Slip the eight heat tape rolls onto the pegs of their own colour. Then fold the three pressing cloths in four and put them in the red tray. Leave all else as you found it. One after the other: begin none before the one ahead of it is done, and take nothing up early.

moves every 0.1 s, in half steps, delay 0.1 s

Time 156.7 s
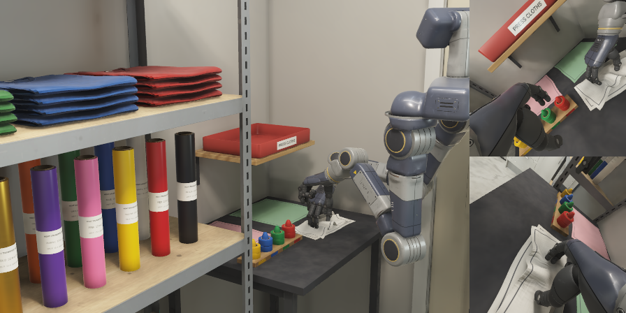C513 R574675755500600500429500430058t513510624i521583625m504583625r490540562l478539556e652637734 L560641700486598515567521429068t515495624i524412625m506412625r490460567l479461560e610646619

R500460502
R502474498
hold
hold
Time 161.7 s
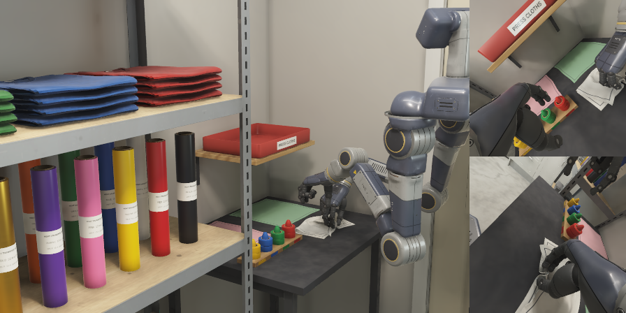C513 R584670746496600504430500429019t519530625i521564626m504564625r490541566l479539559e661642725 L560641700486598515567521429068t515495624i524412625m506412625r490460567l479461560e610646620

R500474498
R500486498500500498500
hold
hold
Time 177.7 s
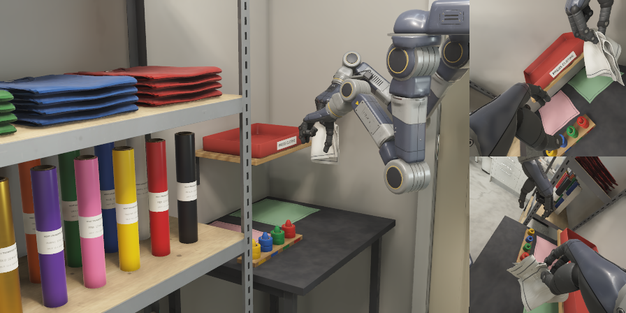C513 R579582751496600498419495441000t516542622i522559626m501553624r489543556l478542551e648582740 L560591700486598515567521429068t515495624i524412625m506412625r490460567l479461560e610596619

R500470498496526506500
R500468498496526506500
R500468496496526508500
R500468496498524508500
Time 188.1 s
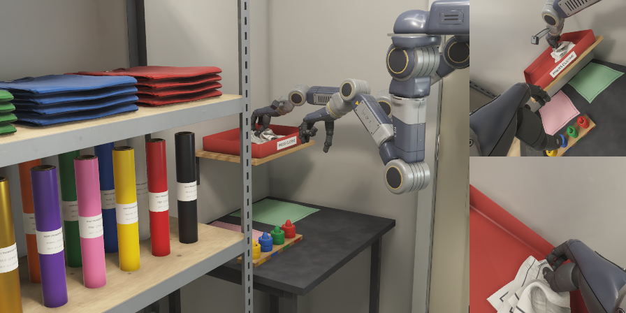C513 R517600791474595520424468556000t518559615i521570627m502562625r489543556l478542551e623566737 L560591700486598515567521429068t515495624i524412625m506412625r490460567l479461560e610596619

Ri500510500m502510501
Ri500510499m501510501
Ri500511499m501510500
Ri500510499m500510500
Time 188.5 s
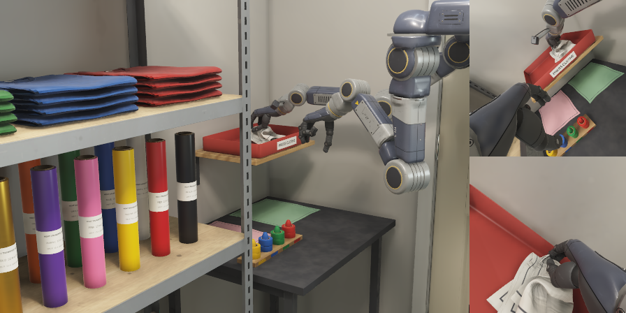C513 R517600791474595520424468556000t519568609i521584626m504575626r489543556l478542551e623566737 L560591700486598515567521429068t515495624i524412625m506412625r490460567l479461560e610596619

Rm500511500
Rm500511500
Rm500509500
Rm500505499
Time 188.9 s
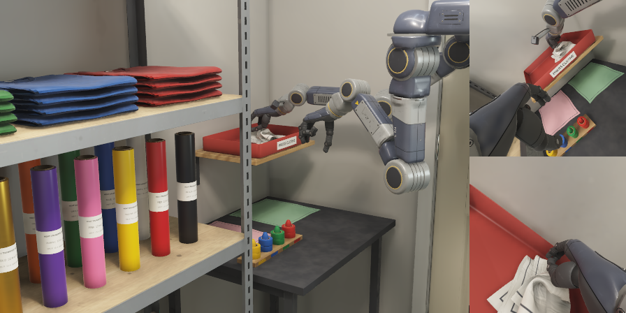C513 R517600791474595520424468556005t519569608i521590626m504589626r489543556l478542551e623566737 L560591700486598515567521429068t515495624i524412625m506412625r490460567l479461560e610596619

hold
R498498502500500502500
R494496504502500506500
R491494509506500508500
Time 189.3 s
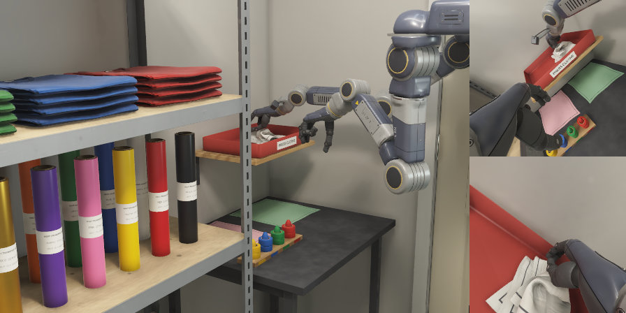C513 R516600792472594520425466556006t519569608i521590626m504591625r489543556l478542551e623566737 L560591700486598515567521429068t515495624i524412625m506412625r490460567l479461560e610596619

R489494511507502510500
R490482507507500510500
R496468500504500506500
R506462494
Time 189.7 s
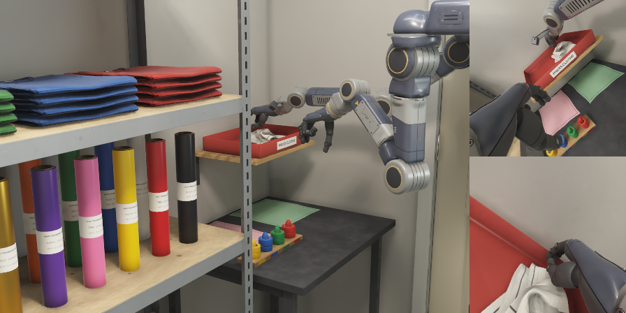C513 R513596794467591525427459555006t519569608i521590626m504591625r489543556l478542551e623565738 L560591700486598515567521429068t515495624i524412625m506412625r490460567l479461560e610596619

R515464487
R523470481
R523472479498500498500
R521476477496500496500
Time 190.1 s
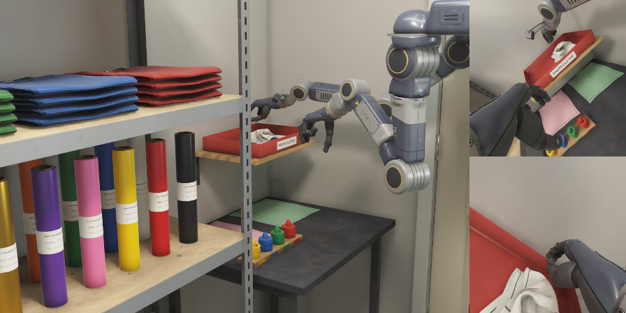C513 R517589790468591524427459555006t519569608i521590626m504591625r489543556l478542551e625569737 L560591700486598515567521429068t515495624i524412625m506412625r490460567l479461560e610596619

R519480479498500496500
R515484483498500496500
R511486489
R508490496
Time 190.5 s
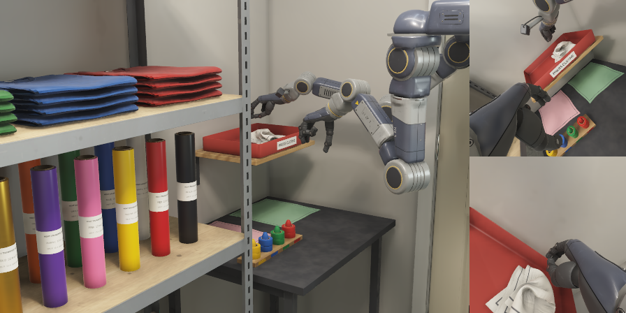C513 R520586787470593523426462556006t519569608i521590626m504591625r489543556l478542551e627571736 L560591700486598515567521429068t515495624i524412625m506412625r490460567l479461560e610596619

hold
hold
hold
R500502494t497469514i503491500m502491500r501497510l501497509
R499506490t496440517i503499500m502499500
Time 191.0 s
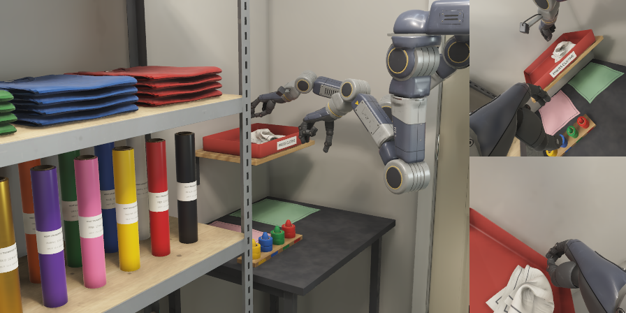C513 R520586787470593523426462556007t519568609i521590626m504590625r490543556l478542551e627571736 L560591700486598515567521429068t515495624i524412625m506412625r490460567l479461560e610596619

R499512488t497443513i502506500m502506500
R499514490t498459503
R502518494m500505500
R502520498
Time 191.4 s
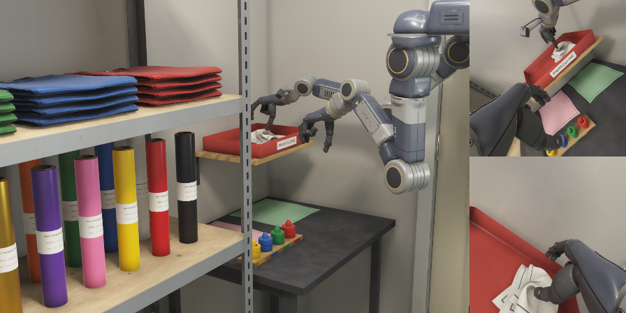C513 R520589785470593523426462556074t515504625i524593626m507594625r490540566l479539560e627572735 L560591700486598515567521429068t515495624i524412625m506412625r490460567l479461560e610596619

R504520498
R504520498
R504520500
R502520500
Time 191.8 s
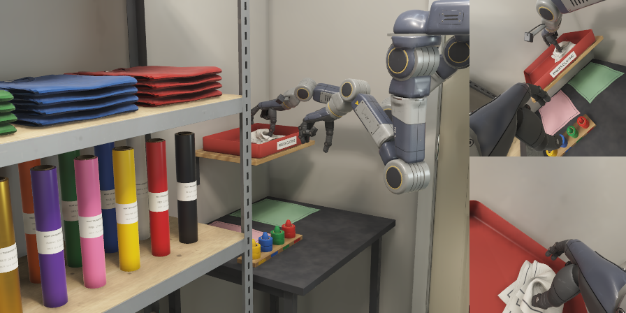C513 R520593785470593523426462556079t515500625i524594626m506594625r490540566l479539560e628573734 L560591700486598515567521429068t515495624i524412625m506412625r490460567l479461560e610596619

R502518500
R502516498
R504512498
R504512498t501500500
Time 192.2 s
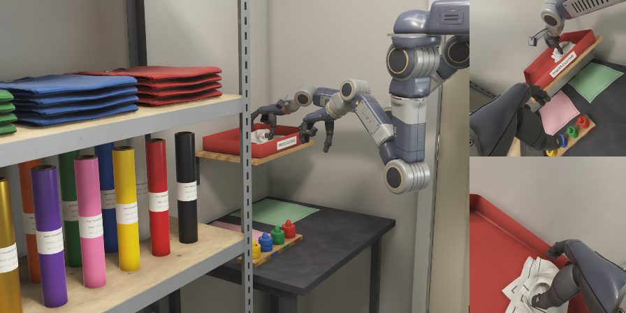C513 R520597785470593523426462556079t514500625i524594626m506594625r490540566l479539560e628574734 L560591700486598515567521429068t515495624i524412625m506412625r490460567l479461560e610596619

R502512498
Rt501498499
R502512500t502498499
Rt502497500
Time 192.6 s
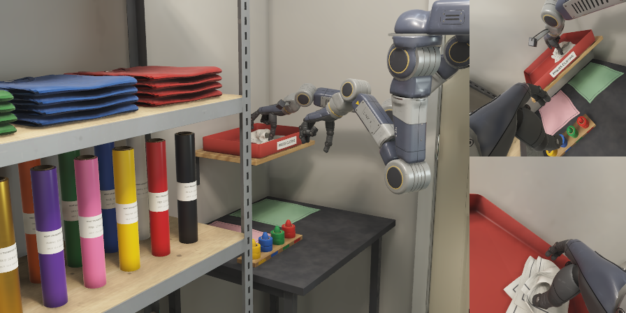C513 R520597785470593522426462556078t514501624i524594626m506594625r490540566l479539560e628573734 L560591700486598515567521429068t515495624i524412625m506412625r490460567l479461560e610596619

Rt503497500
R510510503
R519510511500500500500
R527510516
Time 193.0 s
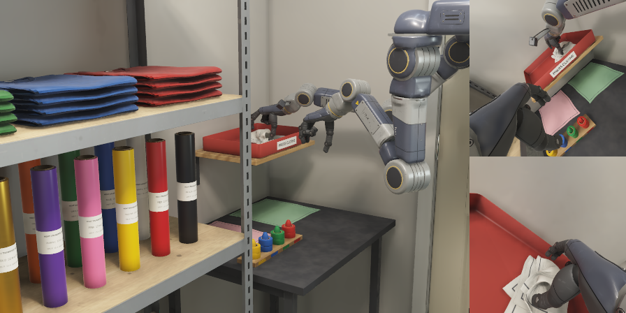C513 R521597785470593522426463556078t518501624i524594626m506594625r490540566l479539560e629574734 L560591700486598515567521429068t515495624i524412625m506412625r490460567l479461560e610596619

R535508522t499496500
R542508523t497496500
R542508525t495495500
R538506524t494495499
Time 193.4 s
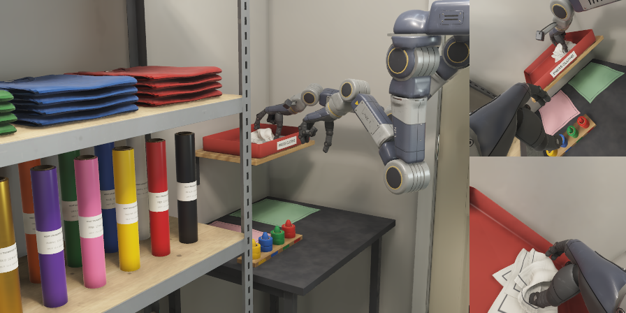C513 R528597790470593522426462556078t520501625i524594626m506594625r490540566l479539560e634577735 L560591700486598515567521429068t515495624i524412625m506412625r490460567l479461560e610596619

R531506522t492495499
R525506516
R519506511t494497499
R512506507t494496499
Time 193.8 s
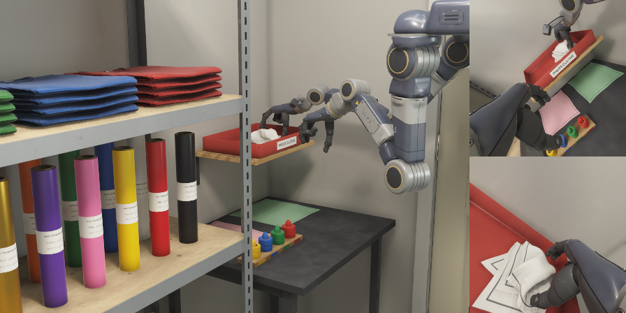C513 R533597793470593522426462556080t516499625i524594626m506594625r490540566l479539560e637579736 L560591700486598515567521429068t515495624i524412625m506412625r490460567l479461560e610596619

Rt494496498
hold
hold
R504486502t496497499
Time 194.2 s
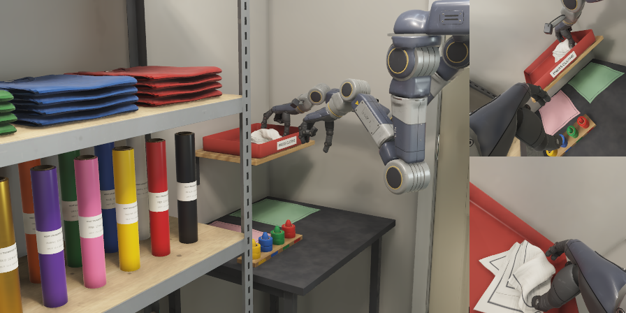C513 R533597793470593522426463556080t514498624i524594626m506594625r490540566l479539560e637579736 L560591700486598515567521429068t515495624i524412625m506412625r490460567l479461560e610596619

R504464500e497490514
R506438496t498499500
R513426485t503502501
R520426471t504503501
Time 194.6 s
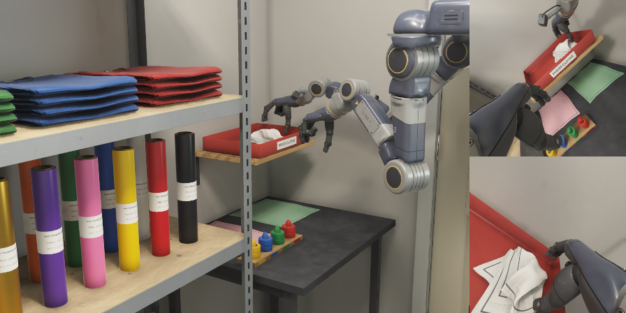C513 R534586793470593522426462556082t511497623i524594626m506594625r490540566l479539560e637577738 L560591700486598515567521429068t515495624i524412625m506412625r490460567l479461560e610596619

R525436458
R522454463
R514472475
R507486488
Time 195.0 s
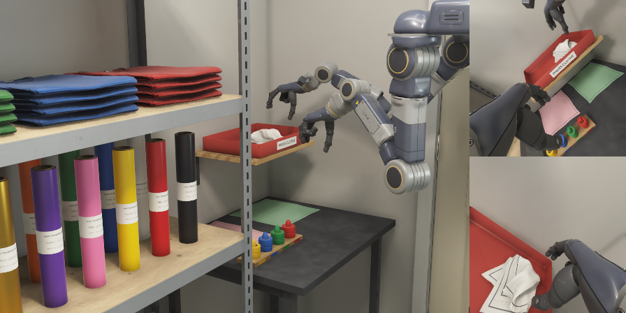C513 R538576786470593523426462556080t515499624i524594626m506594625r490540566l479539560e637578737 L560591700486598515567521429068t515495624i524412625m506412625r490460567l479461560e610596619

hold
hold
hold
R519496489
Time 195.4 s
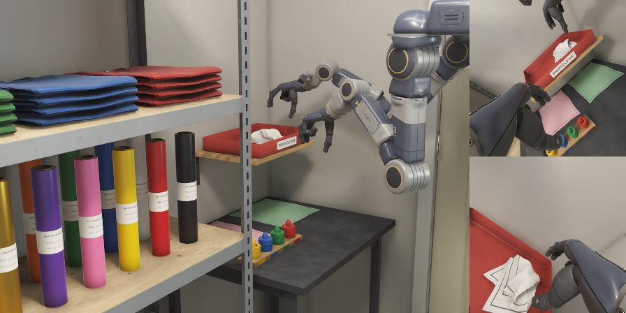C513 R538576785470593522426463556080t515499624i524594626m506594625r490540566l479539560e637578737 L560591700486598515567521429068t515495624i524412625m506412625r490460567l479461560e610596619

R539492478
R556492468
R568492462
R574494457500500498500
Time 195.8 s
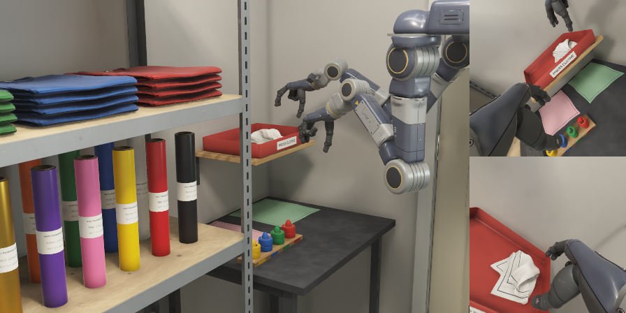C513 R549574779470593523426462556080t515499624i524594626m506594625r490540566l479539560e643584733 L560591700486598515567521429068t515495624i524412625m506412625r490460567l479461560e610596619

R571496456
R567502456496500494500
R566510458494500492500
R566520462493500488500
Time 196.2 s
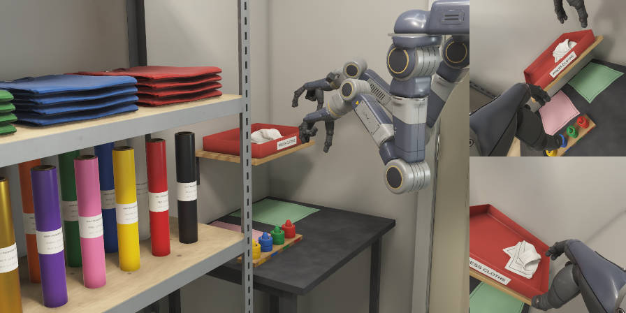C513 R564575770472594521425465556080t515499624i524594626m506594625r490540566l479539560e651589726 L560591700486598515567521429068t515495624i524412625m506412625r490460567l479461560e610596619

R566528462491500487500
R560524464491500487500
R552518469491500489500
R543514475493500490500
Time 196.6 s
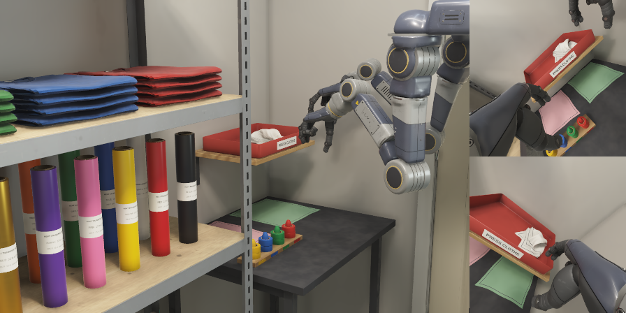C513 R577580762480597515423475558080t515499624i524594626m506594625r490540566l479539560e658593721 L560591700486598515567521429068t515495624i524412625m506412625r490460567l479461560e610596619

R531512484496500492500
R517506491
hold
hold
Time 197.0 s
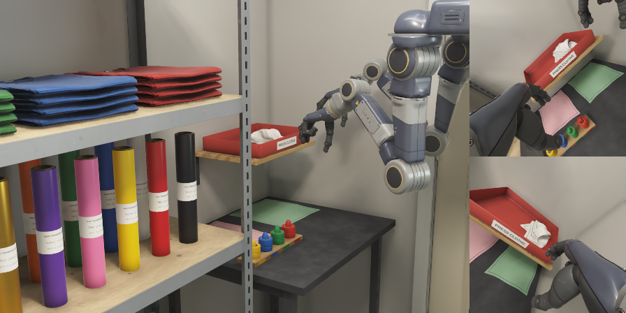C513 R581582760484598513422479559080t515499624i524594626m506594625r490540566l479539560e660594719 L560591700486598515567521429068t515495624i524412625m506412625r490460567l479461560e610596620

hold
hold
hold
R502500498
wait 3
R502502498 L502502498
R502508498e500508504 L502510498e500510502
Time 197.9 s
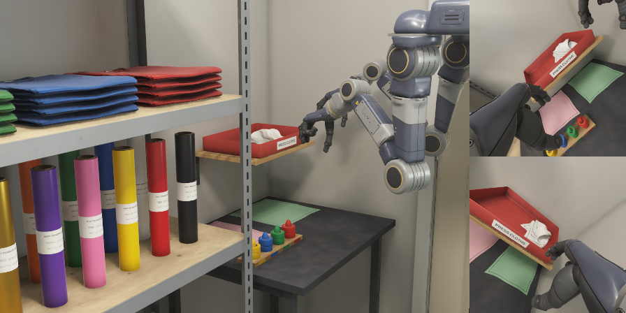C513 R581582760484598513422479559080t515499624i524594626m506594625r490540566l479539560e660594719 L560591700486598515567521429068t515495624i524412625m506412625r490460567l479461560e610596619

R502518498e500520506 L502520498e498522504
R500530498e498532504 L502530500e498534504
R500540498e500540500 L500538500e498540502
R502548498e504544496 L502548498e502542496
